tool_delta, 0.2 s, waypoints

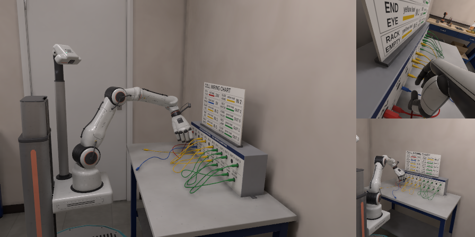R 97 486 1618, 31 94 17, 25 9 -96, 9, tips 24 45 155, 25 88 157, 9 62 105, -14 57 93, -31 56 84. Base. Camera 573, 1 20 98, 100 -4 0

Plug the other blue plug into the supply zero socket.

R502503458499498501499t500500500i500499499m500500499r500500499l500500500 B500500500
